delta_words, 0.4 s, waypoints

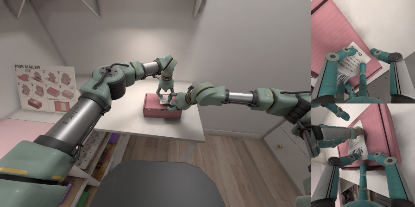R 90 417 460, -45 71 54, 39 71 -59, 26, tips 0 -21 146, 19 10 147, -18 10 147. L 65 417 564, 4 95 30, 13 -30 94, 41, tips 0 28 147, 25 -14 147, -25 -15 147. Base. Camera 517, 0 67 75, 100 0 0

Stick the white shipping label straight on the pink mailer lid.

R open 1t500501500i500500500m500500500 L right 2 up 10 tipaway 0 open 4t500500500i500500500m497496501 B500500499
